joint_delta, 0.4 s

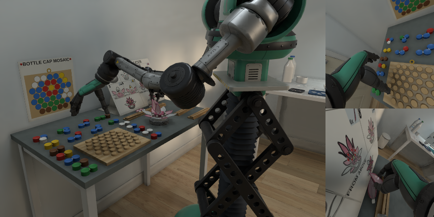R joints 11 14 28 74 -31 -91 104, 325 -579 30, 7 -10 -99, -68 -74 2, 11, tips 15 29 125, 16 66 126, 7 43 74, -10 40 66, -22 40 59. L joints 45 15 -56 85 14 -76 53, 549 14 166, 0 0 -100, -100 0 0, 96, tips 15 12 123, 21 -106 124, 4 -106 125, -13 -107 122, -28 -104 102. Torso joints 356. Base. Camera 279 882 476, 0 -95 -32, -100 0 1

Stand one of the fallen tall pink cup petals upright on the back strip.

R500500500499500500500489t500504499i500496499m500500498r500501497l501500498 B500500500
